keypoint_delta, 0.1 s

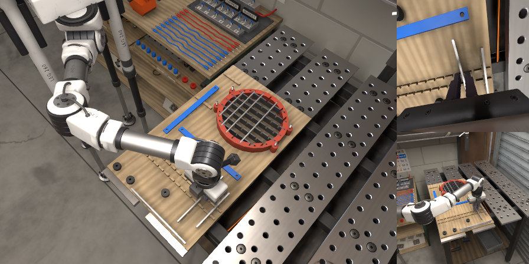R 27 822 294, -1 100 0, 71 0 -70, 11. Base. Camera 859, 1 85 52, 100 -1 0

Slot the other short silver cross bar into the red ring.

R500500500508500492492500508
